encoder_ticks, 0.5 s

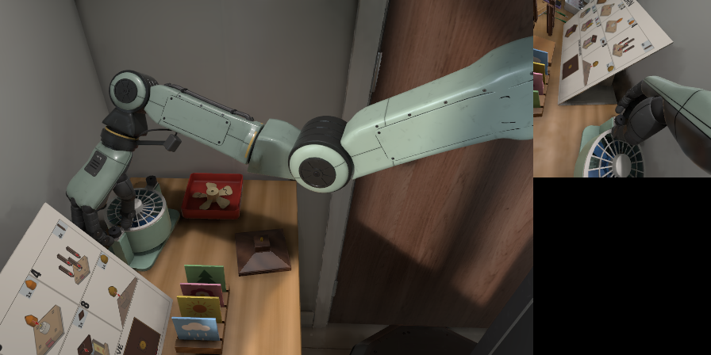R joints 17 48 57 34 -90 -65, 777 -84 863, 0 0 -100, 60 80 0, 27, tips 20 34 149, 31 79 150, 8 79 150, -13 48 80. Torso joints 570. Base. Camera 466 412 1426, 3 -76 -65, -100 -4 0
2241,2593,2699,2440,1021,1306,27,20,34,149,31,79,150,8,79,150,-13,48,80,570,0,0,2048

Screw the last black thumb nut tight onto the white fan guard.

2240,2599,2686,2441,1027,1304,14,20,40,149,31,73,150,8,73,150,-13,48,79,570,0,0,2048
